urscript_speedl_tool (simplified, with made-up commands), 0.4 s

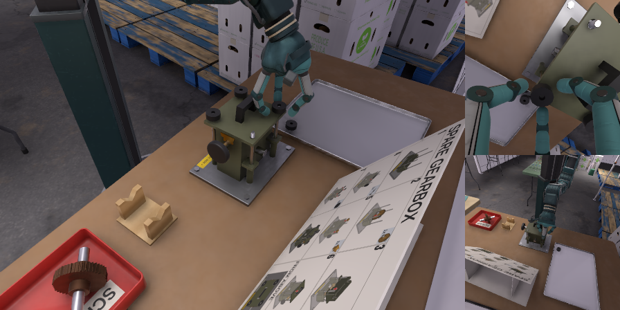R 104 410 566, 0 100 0, -84 0 54, 45, tips 0 -31 153, 27 16 152, -26 15 152. Base. Camera 571, 1 70 71, 100 -1 0

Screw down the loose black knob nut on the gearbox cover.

speedl(in_tool([0.000, 0.001, 0.001, -0.01, -0.02, -1.44]), a=5)
rq_move(176)
set_thumb([0.000, 0.000, 0.000])
set_index([0.000, -0.002, 0.002])
set_middle([0.000, 0.000, 0.000])
set_base([0.000, 0.000, 0.000])
